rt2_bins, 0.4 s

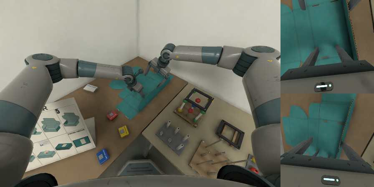R 701 -119 92, 20 21 -96, -66 -70 -29, 128. L 636 -11 18, 25 -25 -93, -72 -70 0, 74. Base. Head -2 50. Camera 132 -3 617, 64 -2 -77, -4 -100 0

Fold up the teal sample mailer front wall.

0 110 111 126 128 128 128 0 128 128 128 128 128 128 106 128 128 128 128 128
